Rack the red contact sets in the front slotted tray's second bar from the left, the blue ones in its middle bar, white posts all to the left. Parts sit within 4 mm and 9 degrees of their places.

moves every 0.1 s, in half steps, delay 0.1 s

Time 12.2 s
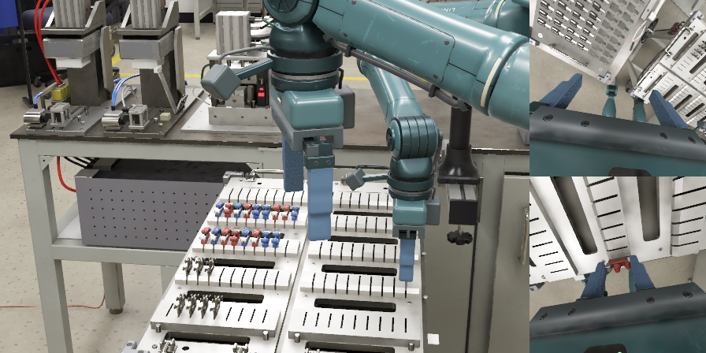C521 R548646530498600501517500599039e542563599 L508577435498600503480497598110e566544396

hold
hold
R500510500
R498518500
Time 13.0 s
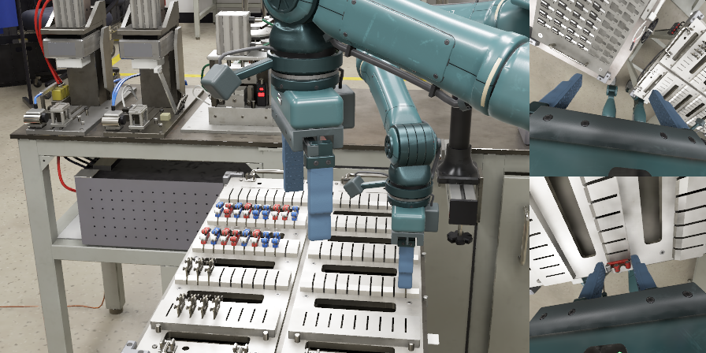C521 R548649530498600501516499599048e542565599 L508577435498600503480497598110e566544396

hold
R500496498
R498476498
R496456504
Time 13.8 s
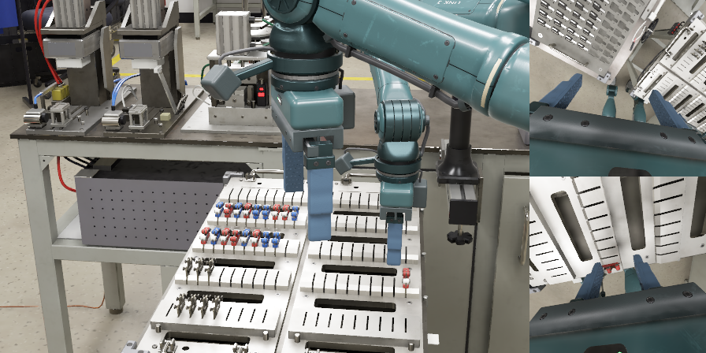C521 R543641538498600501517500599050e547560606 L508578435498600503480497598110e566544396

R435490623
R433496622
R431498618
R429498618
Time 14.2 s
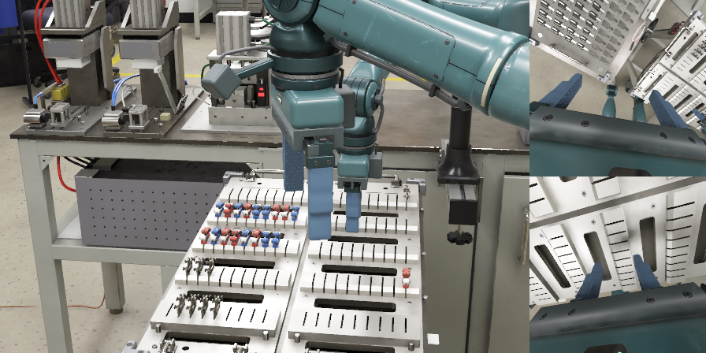C521 R529639564498600500517500599050e565558621 L508577435498600503480497598110e566544396

R425502618e528496517
R423508614e506496506
R428514590e486498494
R435522562
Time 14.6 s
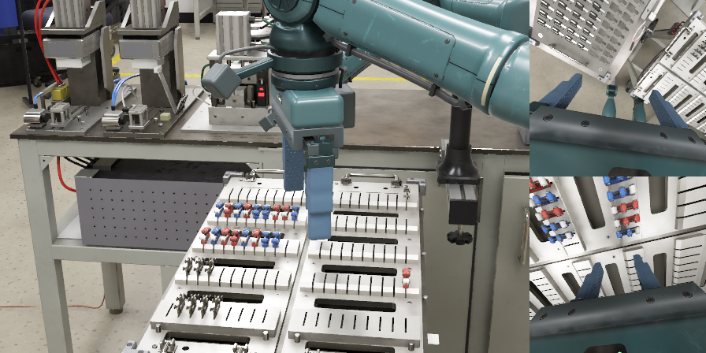C521 R513640588499600501517500599050e572557625 L508577435498600503480497598110e566544396

R449534533
R464542513
R480534504
R490522500
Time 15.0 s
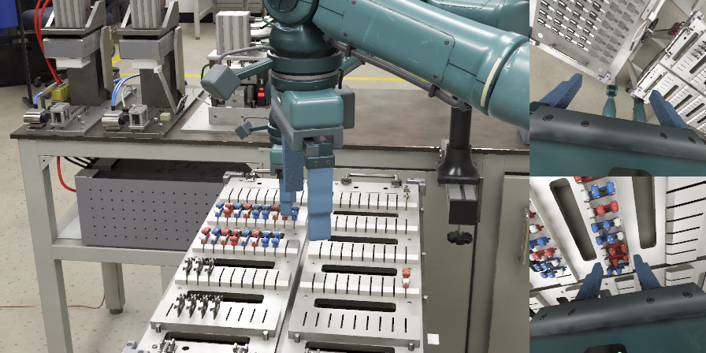C521 R503648595499600501517499599050e565559621 L508577435498600503480497598110e566544396

R496510500
hold
R500500500
hold
R500500498500500500460
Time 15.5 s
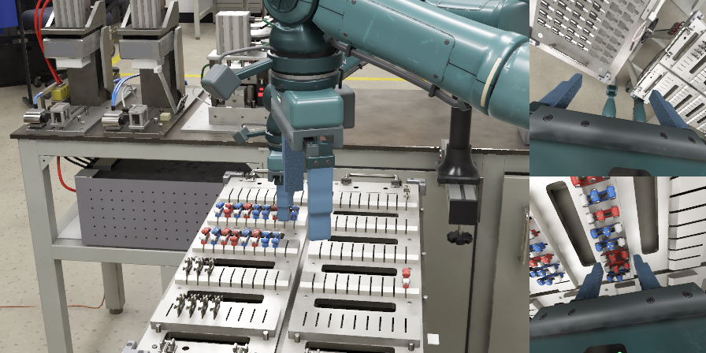C521 R502649595498600501517499599050e563560620 L508577435498600503480497598110e566544396

R500500500500500500460
R500500500500500500460
R500500500500500500460
R500496500
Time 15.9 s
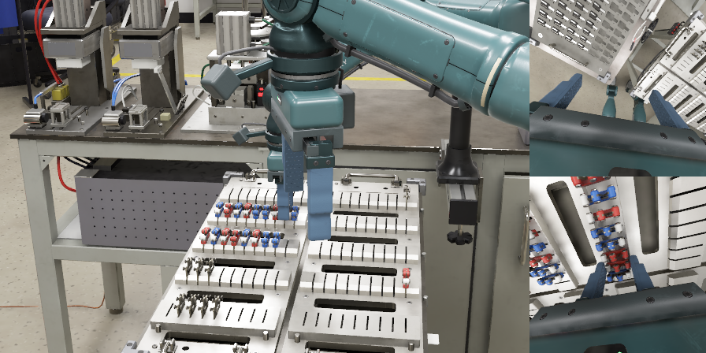C521 R502649595498600501517499599039e563560620 L508577435498600503480497598110e566544396

R500482500
R498464500
R500448496
R504442490
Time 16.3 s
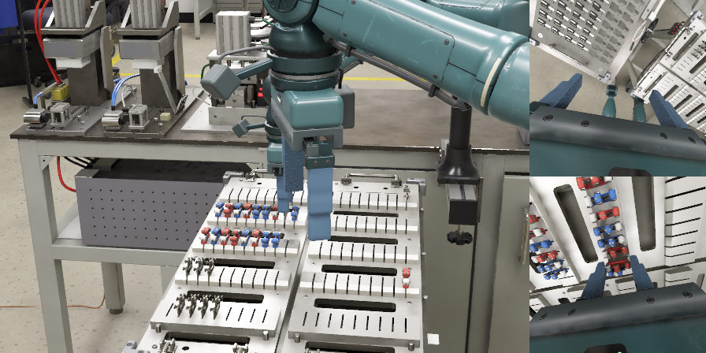C521 R502644595498600501517499599039e564559621 L508577435498600503480497598110e566544396

R515458466
R528478435
R540490403e484490490 Le500502500
R549492381e474488483
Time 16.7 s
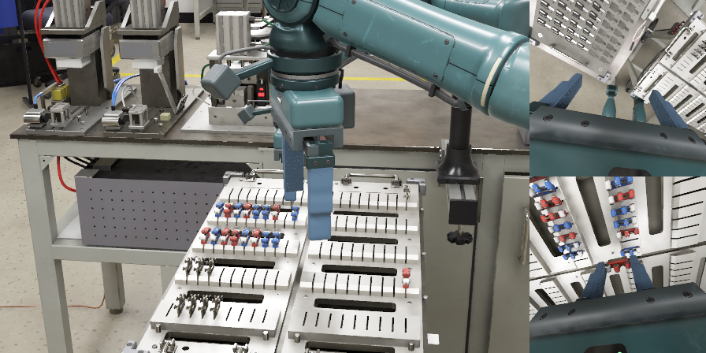C521 R506637585498600501517499599039e566557622 L508577435498600503480497598110e566544396

R553496369e461490473
R557500369
R559500369
R559502373
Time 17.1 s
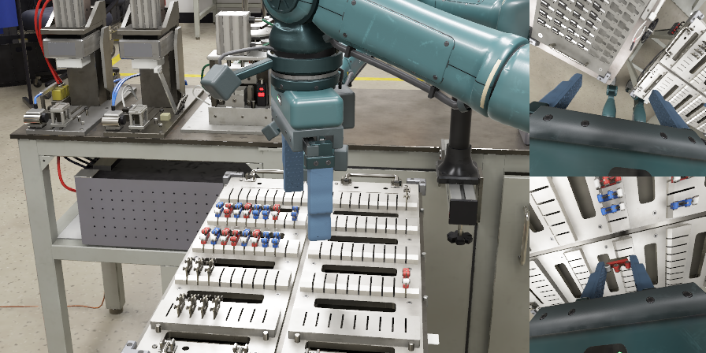C521 R518636557498600502517499599039e558555617 L508577435498600503480497598110e566544396

R563508379
R565512387e438506427
R564516409e449504437
R559518437
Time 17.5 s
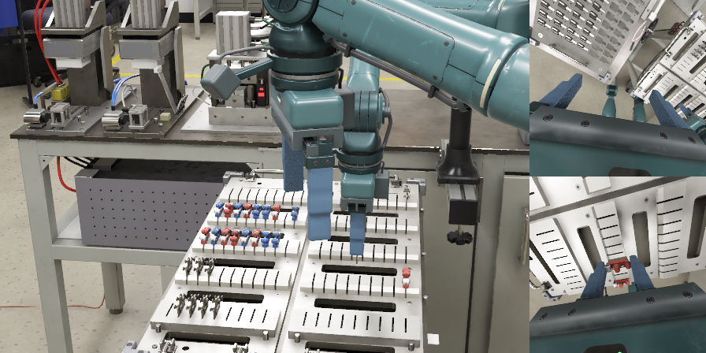C521 R531638532498600501517499599039e545556603 L508577435498600503480497598110e566544396

R551528471
R538534497
R524526507
R510514506
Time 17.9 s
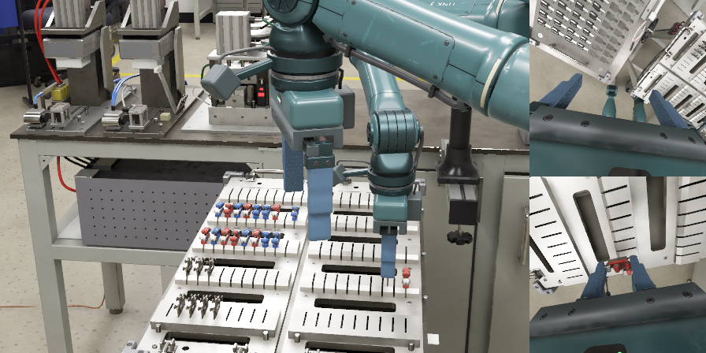C521 R541644527498600501517499599039e540559596 L508577435498600503480497598110e566544396

R504506502
hold
R500500500
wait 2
R502504502
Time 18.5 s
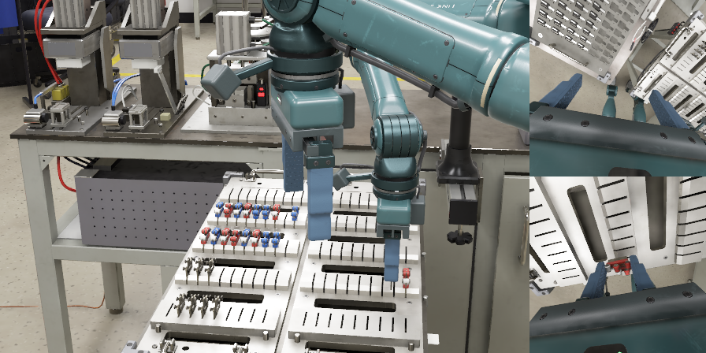C521 R542645528498600501517499599039e540560596 L508577435498600503480497598110e566544396

R506508506
R508508508
R508504510
R508504510
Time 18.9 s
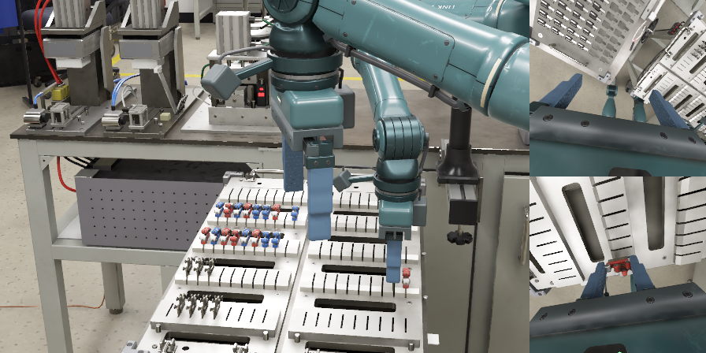C521 R543646529498600501517499599039e541561597 L508577435498600503480497598110e566544396

R506504510
R504502506
hold
hold
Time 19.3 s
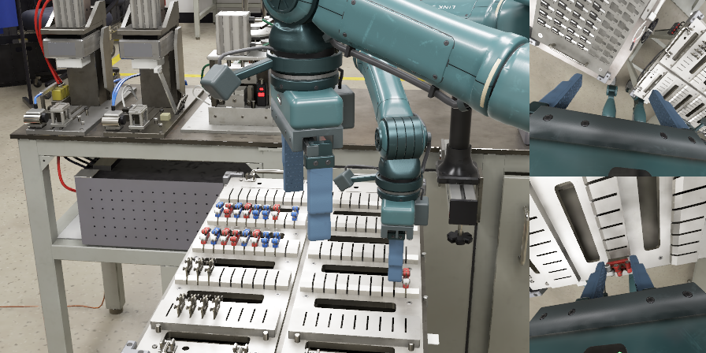C521 R544646531498600501517499599039e542561599 L508577435498600503480497598110e566544396

hold
R500510500
R498518500
R496516500
